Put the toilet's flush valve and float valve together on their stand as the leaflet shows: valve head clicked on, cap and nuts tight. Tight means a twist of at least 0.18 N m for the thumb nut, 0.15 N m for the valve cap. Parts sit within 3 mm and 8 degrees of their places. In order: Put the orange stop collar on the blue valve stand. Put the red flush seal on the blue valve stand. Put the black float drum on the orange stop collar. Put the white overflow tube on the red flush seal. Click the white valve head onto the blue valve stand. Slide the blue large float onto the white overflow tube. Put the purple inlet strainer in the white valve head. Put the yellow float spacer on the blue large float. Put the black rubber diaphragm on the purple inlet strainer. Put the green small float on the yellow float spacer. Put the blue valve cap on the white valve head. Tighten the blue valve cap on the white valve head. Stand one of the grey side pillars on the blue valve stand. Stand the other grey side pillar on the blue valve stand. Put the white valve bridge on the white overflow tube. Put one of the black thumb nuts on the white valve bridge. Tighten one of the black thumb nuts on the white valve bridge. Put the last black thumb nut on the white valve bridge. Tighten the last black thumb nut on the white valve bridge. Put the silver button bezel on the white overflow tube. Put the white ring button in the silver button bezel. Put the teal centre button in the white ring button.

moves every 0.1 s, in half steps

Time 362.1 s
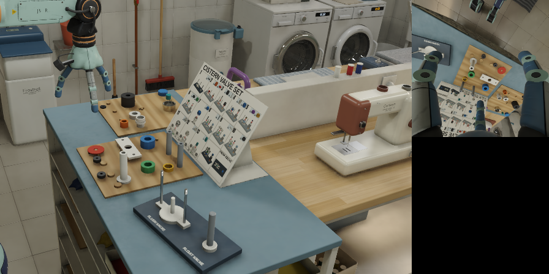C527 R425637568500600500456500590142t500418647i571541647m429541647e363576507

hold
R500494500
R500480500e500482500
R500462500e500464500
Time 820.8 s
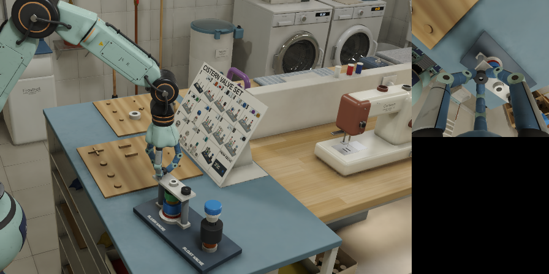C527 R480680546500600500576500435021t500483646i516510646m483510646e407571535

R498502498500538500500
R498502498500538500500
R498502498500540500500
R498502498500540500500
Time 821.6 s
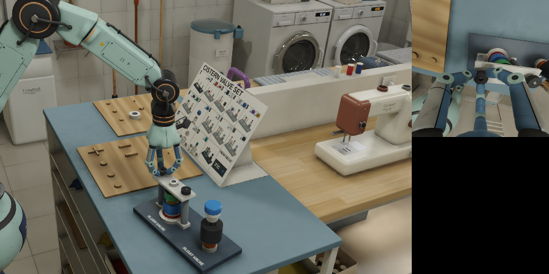C527 R481680546500600500527500404021t500483646i516510646m483510646e408571535

R498502498500540500500
R498502498500540500500
R498502498500538500500
R498502498500538500500
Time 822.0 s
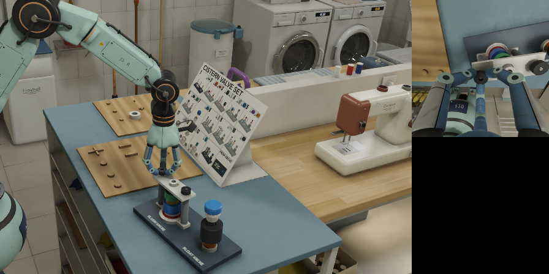C527 R481680546500600501501501400021t500483646i516510646m483510646e407571535

R498502498500540500500
R498502500500540500500
R498502500500538502500
R498504500500538502500
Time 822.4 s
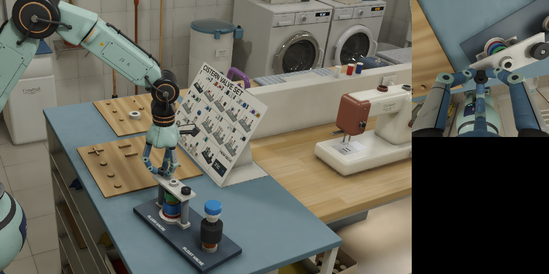C527 R481680546500600501471501404021t500483646i516510646m483510646e408572535

R498502500500538500500
R498502500500540500500
R498502500500540500500
R498502500500538500500
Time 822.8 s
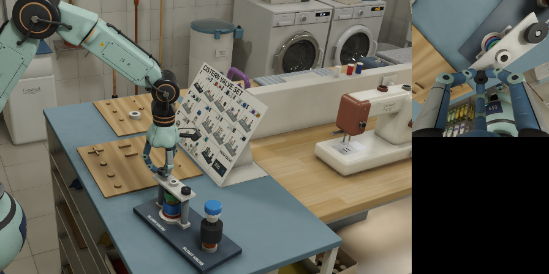C527 R481680546500600501445501417021t500483646i516510646m483510646e408572535

R498502500500540500500
R498502500500538502500
R500502500500538502500
R500504500500536500500
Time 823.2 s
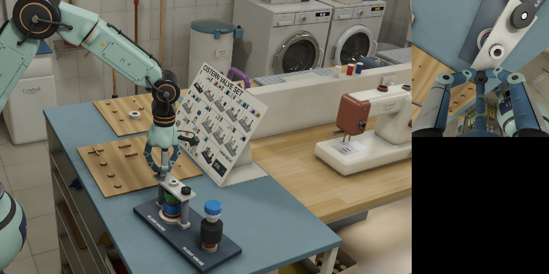C527 R481680546500600501423500436021t500483646i516510646m483510646e408572535

R498502500498532500500
R498502500498526500500
R500502500500520500500
R500502500500512500500
